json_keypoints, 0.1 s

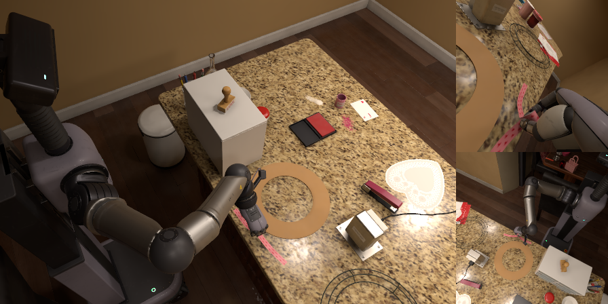R 441 -359 52, 0 0 -100, 2 -100 0, 0, tips 13 34 103, 14 45 104, 5 38 53, -8 36 47. Camera 166 -666 1026, 29 50 -82, 87 -49 0
{"arm": {"points": [441.5, -359.2, 171.8, 441.0, -349.1, 51.8, 441.3, -369.1, 51.8], "thumb": [13.5, 33.9, 103.0], "index": [13.9, 45.4, 103.8], "middle": [5.3, 37.6, 53.1], "ring": [-8.3, 36.5, 47.0]}}

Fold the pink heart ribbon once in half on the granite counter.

{"arm": {"points": [441.9, -352.1, 191.0, 441.4, -342.0, 71.0, 441.7, -362.1, 71.0], "thumb": [14.4, 45.9, 97.8], "index": [15.9, 33.5, 98.8], "middle": [5.2, 37.7, 53.1], "ring": [-8.3, 35.7, 47.6]}}
